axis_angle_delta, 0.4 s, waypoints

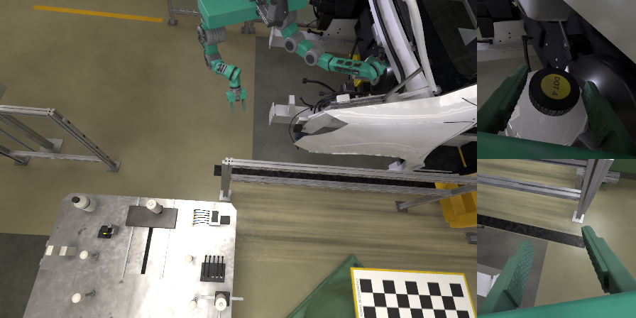R 413 -230 300, 50 0 -87, 0 -100 0, 62. L 464 672 496, -51 77 -38, 84 55 0, 70. Base. Camera 1146 -644 1562, -32 21 -92, 38 92 8

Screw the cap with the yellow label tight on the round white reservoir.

right position: 0.0 0.0 0.0; rotation: 0.00 1.00 -0.07 0.1
left position: -0.2 -0.1 0.2; rotation: 0.01 0.02 1.00 9.3
